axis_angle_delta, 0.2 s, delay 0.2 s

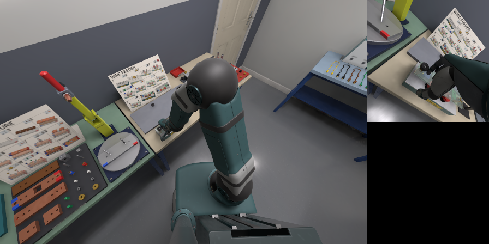R 396 277 104, 0 0 -100, 79 61 0, 32, tips 15 14 124, 15 80 125, 6 43 74. Base. Head -2 57. Camera 10 170 804, 54 -1 -84, -3 -100 0

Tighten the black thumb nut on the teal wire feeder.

position: -2.1 2.6 -0.1; rotation: -0.05 -0.02 1.00 4.4; gripper: 3.2; thumb: 0.0 -0.1 0.0; index: 0.0 -0.2 0.0; middle: 0.0 0.0 -0.1
base: 0.0 0.0 0.0
